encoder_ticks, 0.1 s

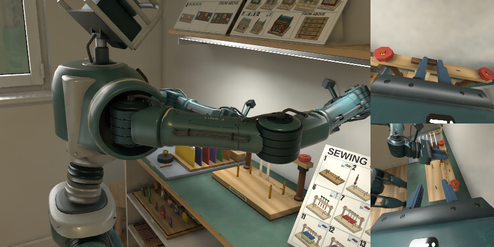R joints 90 43 -82 62 137 -84 -77, 563 -185 300, -7 79 -60, 99 10 1, 47. L joints 70 16 -84 93 8 -84 84, 611 27 194, 89 9 -45, 10 -99 -1, 25. Torso joints 451. Base. Camera -128 -950 615, 37 88 -30, 92 -38 2
3070,2538,1120,2753,3609,1092,1175,47,2846,2228,1095,3110,2140,1094,3006,25,451,0,0,2048

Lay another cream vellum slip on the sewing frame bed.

3071,2537,1120,2752,3609,1092,1175,47,2843,2229,1094,3109,2136,1095,3008,0,451,0,0,2048
